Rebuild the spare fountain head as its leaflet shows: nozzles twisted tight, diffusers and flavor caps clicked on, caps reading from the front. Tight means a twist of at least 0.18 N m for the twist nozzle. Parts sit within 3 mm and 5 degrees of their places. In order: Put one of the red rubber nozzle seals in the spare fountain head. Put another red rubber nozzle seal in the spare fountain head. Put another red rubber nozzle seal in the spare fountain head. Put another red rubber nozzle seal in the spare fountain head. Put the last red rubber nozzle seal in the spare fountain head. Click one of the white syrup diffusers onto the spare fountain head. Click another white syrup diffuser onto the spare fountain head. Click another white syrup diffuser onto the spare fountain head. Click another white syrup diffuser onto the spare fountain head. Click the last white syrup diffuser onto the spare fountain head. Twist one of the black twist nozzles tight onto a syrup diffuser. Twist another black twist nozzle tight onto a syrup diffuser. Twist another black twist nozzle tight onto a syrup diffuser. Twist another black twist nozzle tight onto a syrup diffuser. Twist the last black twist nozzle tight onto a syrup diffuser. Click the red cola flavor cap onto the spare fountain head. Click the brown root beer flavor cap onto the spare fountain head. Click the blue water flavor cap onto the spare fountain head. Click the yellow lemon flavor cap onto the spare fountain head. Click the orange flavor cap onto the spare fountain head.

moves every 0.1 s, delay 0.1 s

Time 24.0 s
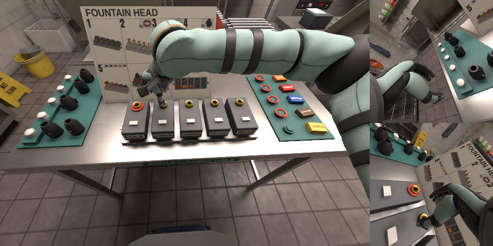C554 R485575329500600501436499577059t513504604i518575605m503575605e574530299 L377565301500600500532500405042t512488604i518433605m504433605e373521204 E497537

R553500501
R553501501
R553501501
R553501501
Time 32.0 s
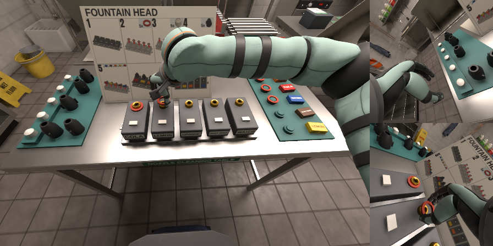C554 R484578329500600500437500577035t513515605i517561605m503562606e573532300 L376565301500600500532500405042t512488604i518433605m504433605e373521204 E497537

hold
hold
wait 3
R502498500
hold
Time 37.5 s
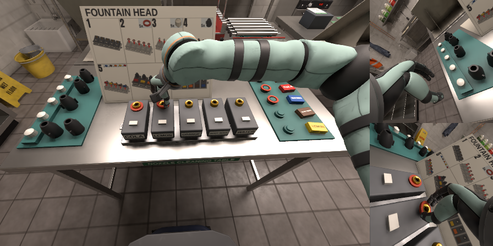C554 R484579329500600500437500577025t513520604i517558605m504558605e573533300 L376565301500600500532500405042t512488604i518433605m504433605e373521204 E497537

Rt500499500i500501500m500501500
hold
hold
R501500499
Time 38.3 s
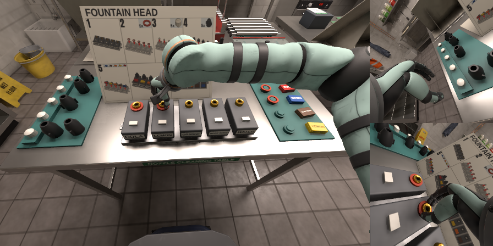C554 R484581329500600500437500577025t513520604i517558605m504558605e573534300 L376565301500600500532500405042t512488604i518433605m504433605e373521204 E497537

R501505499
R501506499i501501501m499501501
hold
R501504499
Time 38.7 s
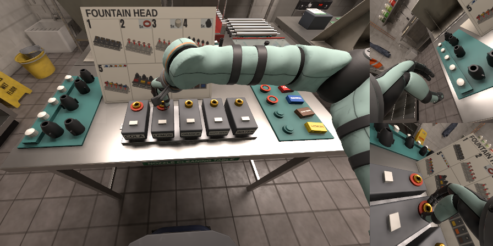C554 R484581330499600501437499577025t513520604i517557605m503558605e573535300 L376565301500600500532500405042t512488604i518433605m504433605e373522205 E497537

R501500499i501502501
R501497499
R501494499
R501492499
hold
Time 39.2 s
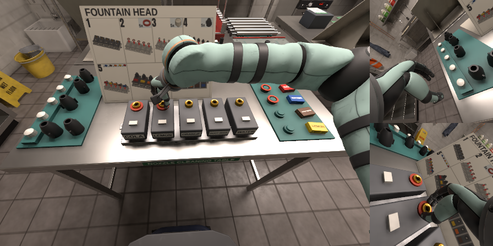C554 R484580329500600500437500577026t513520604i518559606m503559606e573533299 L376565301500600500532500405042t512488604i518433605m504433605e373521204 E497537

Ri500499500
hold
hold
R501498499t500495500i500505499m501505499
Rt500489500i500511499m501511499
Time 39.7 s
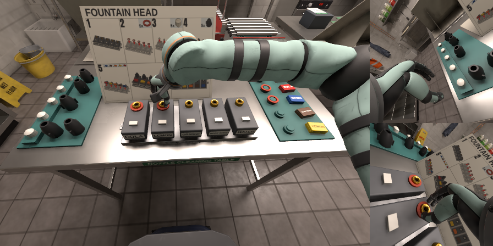C554 R484579329500600500437500577027t513519604i518559606m503560605e573533300 L376565301500600500532500405042t512488604i518433605m504433605e373521204 E497537

Rt500484500i500516500m500515500
R502497499
R506492500m500507500
R512487501
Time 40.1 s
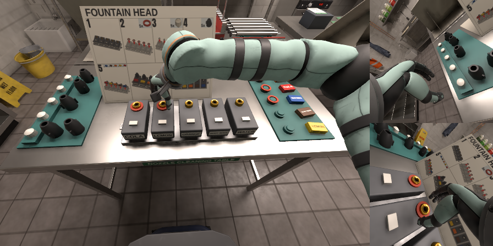C554 R485578329500600500437500577057t512505604i518574606m503574605e574532299 L376565301500600500532500405042t512488604i518433605m504433605e373521204 E497537

R526488503
R541492506
R550497508
R553499510
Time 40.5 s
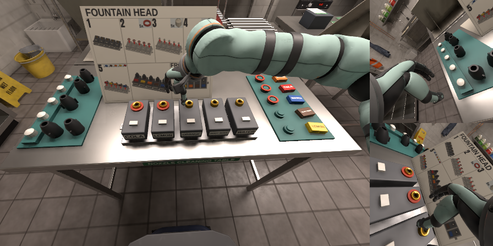C554 R501575332500600500436500577059t513503604i518575606m504575605e588532295 L376565301500600500532500405042t512488604i518433605m504433605e373521204 E497537

R552500510
R552501509e536501479
R553501509
R553501509
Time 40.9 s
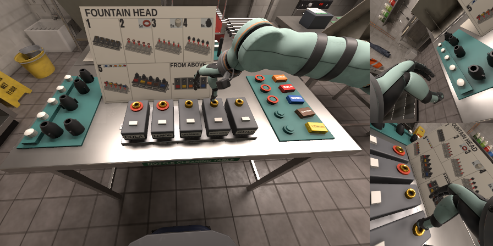C554 R524576337500600500436500577059t513503604i518575606m504575605e605533286 L376565301500600500532500405042t512488604i518433605m504433605e373521204 E497537

R552502509
R552501510
R552501510
R552501509
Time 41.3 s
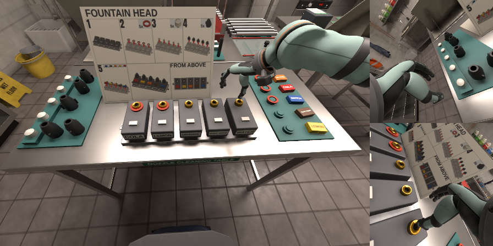C554 R546577342500600500436500577059t513503604i518575606m504575605e617534275 L376565301500600500532500405042t512488604i518433605m504433605e373521205 E497537

R552501509
R552501509
R553502509
R551502509
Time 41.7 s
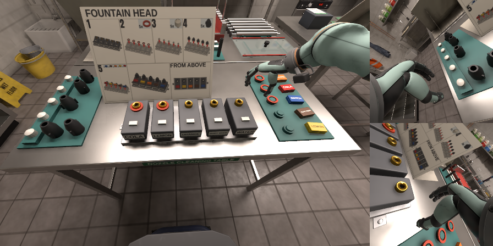C554 R569578346500600500436500577059t513503604i518575606m504575605e623534266 L376565301500600500532500405042t512488604i518433605m504433605e373521205 E497537

R546505508
R540507507
R528509504
R515509502
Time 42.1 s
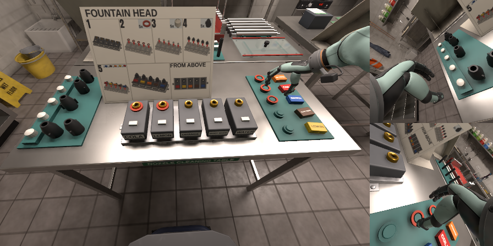C554 R586582350499600500436500577059t513503604i518575606m504575605e625536263 L376565301500600500532500405042t512488604i518433605m504433605e373521205 E497537

R506507500
R501505499e499500502
R500503499
hold
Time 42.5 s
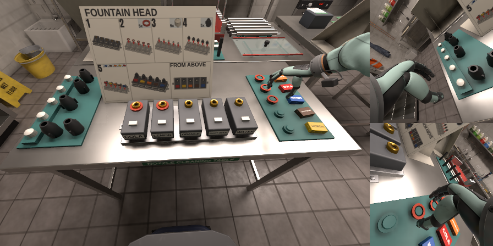C554 R588584350500600500436500577059t513503604i518575606m504575605e625536263 L376565301500600500532500405042t512488604i518433605m504433605e373521204 E497537

R500499499
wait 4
R499499499
hold
hold
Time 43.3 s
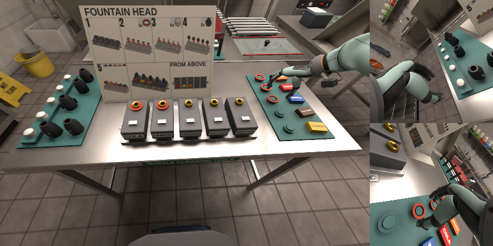C554 R588585350500600500437500577059t513503604i518575606m504575605e625536263 L376565301500600500532500405042t512488604i518433605m504433605e373521204 E497537

R500498499
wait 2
R500507499
R500515499
R500516499
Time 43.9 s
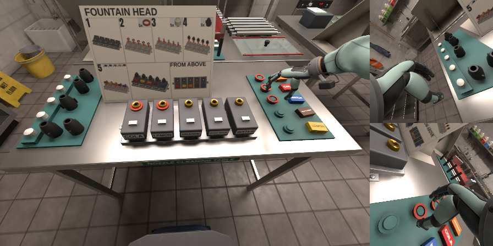C554 R588588350500600500437500577059t513503604i518575606m504575605e625538263 L376565301500600500532500405042t512488604i518433605m504433605e373521204 E497537

R500513499
R500509498
R500505499
hold
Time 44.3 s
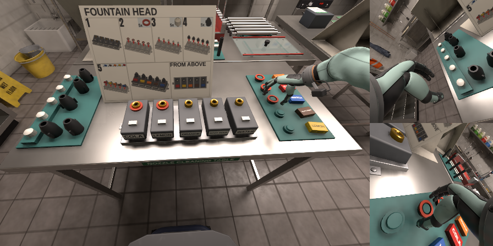C554 R588593350500600500437500577059t513503604i518575606m504575605e625539264 L376564301500600500532500405042t512488604i518433605m504433605e373521204 E497537

R500499499
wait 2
R500499499t500507500i500496500m500494500
Rt500512500i500490500m500489500
Rt500512500i500489500m500488500
R500499499t500505500i500491500m500495500
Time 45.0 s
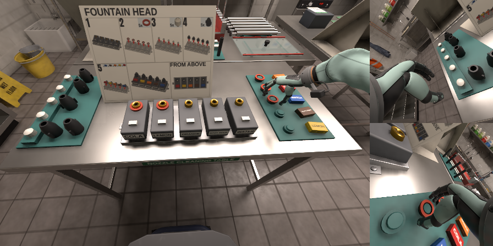C554 R588593350500600500437500577045t513511604i518569606m504568605e625539264 L376565301500600500532500405042t512488604i518433605m504433605e373521204 E497537

Rt500503500m500496500
Rt500505499i499495499
Rt501519496i499487497m500493498
R500497499t502520496i499487497
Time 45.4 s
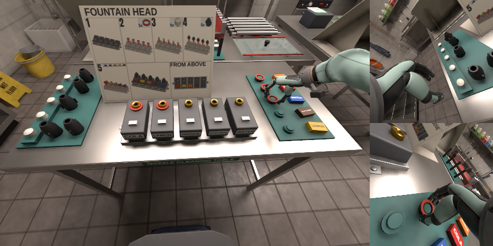C554 R588594350500600500437500577035t512515604i518563605m504563605e625540264 L376565301500600500532500405042t512488604i518433605m504433605e373521204 E497537

R500488499t502517497
R499476498
R491465496t501515497
R480460494t501511498i500492499m500497500
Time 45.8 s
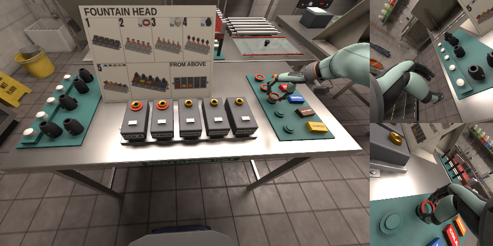C554 R587587349500600500437500577032t513517604i518562605m503562604e625536263 L376564301500600500532500405042t512488604i518433605m504433605e373521204 E497537

R468466492t500508499i500494499m500499500
R457477490t500506499i500495499
R452487489t500504499i500496499m500499500e491494513
R451494488t500503500i500497500e489496516
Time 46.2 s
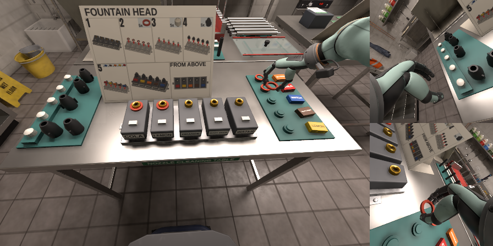C554 R571575346500600500437500577034t513516604i518562605m503562605e623532266 L376565301500600500532500405042t512488604i518433605m504433605e373521205 E497537

R450497487t500502500i499498500e488498517
R449499487t500506499i499496499
R449498488t501507499i499495499
R450499488t501509499i500493499m500496500
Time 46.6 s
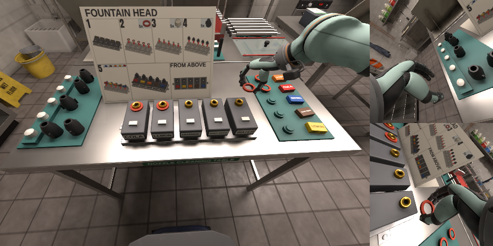C554 R549574341500600500437500577034t512516604i518562605m503562605e617532274 L376565301500600500532500405042t512488604i518433605m504433605e373521205 E497537

R450499488m500496499
R450499487t500509499
R450499487t500507499i500495499
R451499488t500505499i500497499m500498499
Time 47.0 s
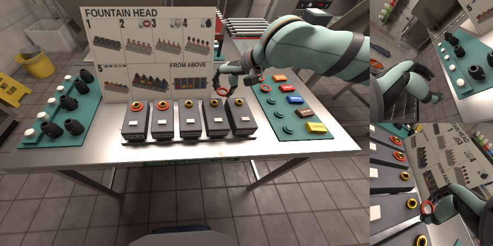C554 R527575336501600500437500577033t512516605i518561605m503561605e606532285 L376565301500600500532500405042t512488604i518433605m504433605e373521205 E497537

R455500488t500504499m500499500
R462502490t500503499i500498500
R474503493
R486505495t500507500i499496500m501498500
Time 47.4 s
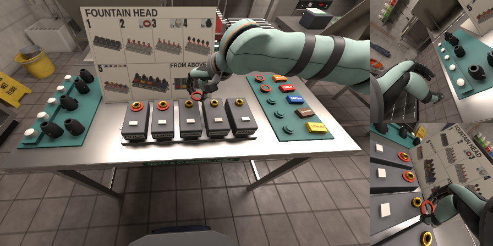C554 R508576332501600500437501577034t512515604i518561605m503562605e594532293 L376565301500600500532500405042t512488604i518433605m504433605e373521205 E497537

R495505497t500508499
R499504498t500507499
R501502499t500505499i500497499
R501501499
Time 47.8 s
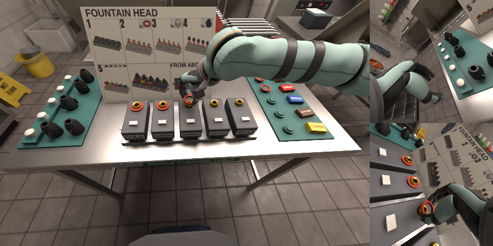C554 R505578331500600500437500577034t512516604i518562606m504562606e592534294 L376565301500600500532500405042t512488604i518433605m504433605e373521205 E497537

Rt501504499m500498499
Rt501503500i500498500
Rt501504500
Rt500507500i500496500
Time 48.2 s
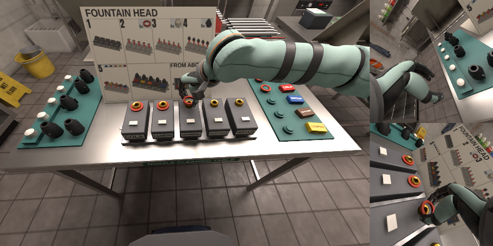C554 R505579331500600500436500577034t513515604i518562605m504562605e592534294 L376565301500600500532500405042t512488604i518433605m504433605e373521205 E497537

Rt500508499
Rt500506499
R502498499t500504499i499497499
hold
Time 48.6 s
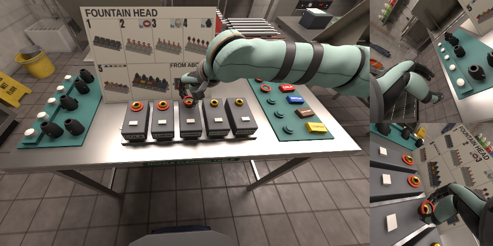C554 R505579331500600500437500577034t512516604i518561606m504562605e593534293 L376565301500600500532500405042t512488604i518433605m504433605e373521205 E497537

hold
Ri500498500
Rt501506500i500497500
Rt501507499i500496499m500497499
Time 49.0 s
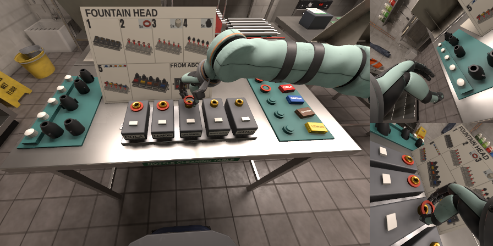C554 R506579331500600500437500577034t512515604i518562605m504562605e593534293 L376565301500600500532500405042t512488604i518433605m504433605e373521205 E497537

R501500499
R500501499t500505499i500497499
R499503499m500498500
R500505499
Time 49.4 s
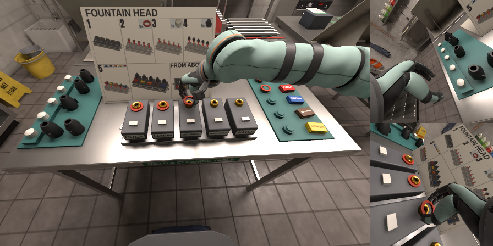C554 R505579331500600500436500577034t513515604i518561605m504561605e592534294 L376565301500600500532500405042t512488604i518433605m504433605e373521205 E497537

R501506499t500508499i499496500
R501506499m500497499
R501504499
Rt500506499
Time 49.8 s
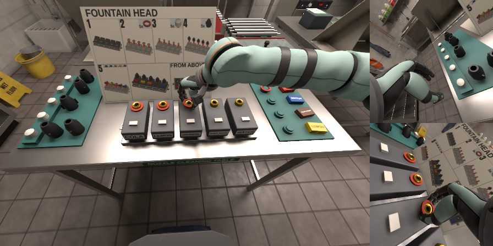C554 R505582331500600500436500577033t513516604i518561606m503562605e592536294 L376565301500600500532500405042t512488604i518433605m504433605e373521205 E497537

Rt500504500i500497500m500498500
hold
Ri500498500
Rt500502500i500499500m500499500
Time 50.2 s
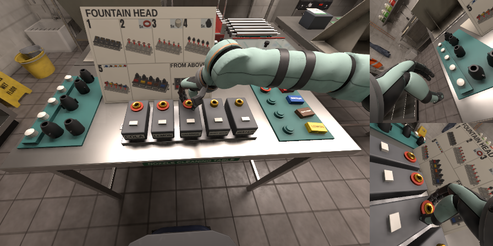C554 R505583331500600500437500577034t513515605i518561606m503561605e592536294 L376565301500600500532500405042t512488604i518433605m504433605e373521205 E497537

R501500499t500501500i499500500m500500499
Rt500499500i500501500m500501500
Rt500499500i500502500m500502500
R501495499t500498500i500503500m500503500
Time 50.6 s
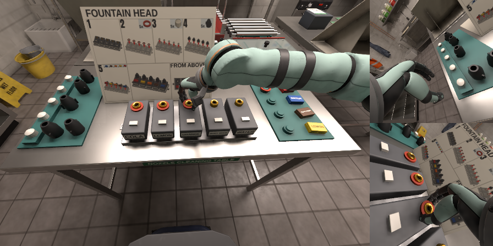C554 R505583331500600500436500577036t513514605i518561606m503562605e592536294 L376565301500600500532500405042t512488604i518433605m504433605e373521205 E497537

R501486500t500497500i500504500m500504500
R509480503t500492500i500511500m500509500
R523482508t500491500i500512500m500511500
R536488513
